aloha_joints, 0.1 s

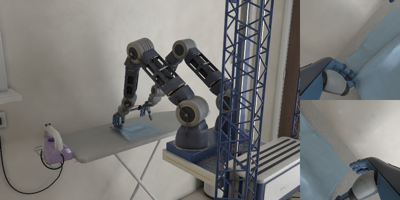R joints -13 43 -6 107 21 -7 -11, 770 -49 932, 1 0 -100, 100 0 1, 81, tips 13 -10 103, 18 88 104, 3 89 105, -10 89 102. L joints 22 42 20 117 33 -17 -42, 725 175 925, 0 0 -100, -100 -8 0, 0, tips 13 -36 102, 17 -48 104, 3 -46 105, -10 -44 102. Torso joints 600. Camera -619 1012 1498, 76 -60 -25, -62 -79 0
[0.386, 0.725, 0.350, 2.041, 0.579, -0.295, -0.726, 0.00, 0.013, -0.036, 0.102, 0.017, -0.048, 0.104, 0.003, -0.046, 0.105, -0.010, -0.044, 0.102, -0.233, 0.755, -0.098, 1.860, 0.366, -0.124, -0.196, 1.00, 0.013, -0.010, 0.103, 0.018, 0.088, 0.104, 0.003, 0.089, 0.105, -0.010, 0.089, 0.102, 0.600]

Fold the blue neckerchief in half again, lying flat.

[0.386, 0.725, 0.350, 2.041, 0.578, -0.296, -0.725, 0.00, 0.013, -0.041, 0.100, 0.017, -0.045, 0.103, 0.003, -0.046, 0.104, -0.010, -0.044, 0.102, -0.246, 0.706, -0.092, 1.984, 0.374, -0.191, -0.180, 1.00, 0.013, -0.010, 0.103, 0.017, 0.089, 0.104, 0.003, 0.089, 0.105, -0.010, 0.090, 0.102, 0.600]
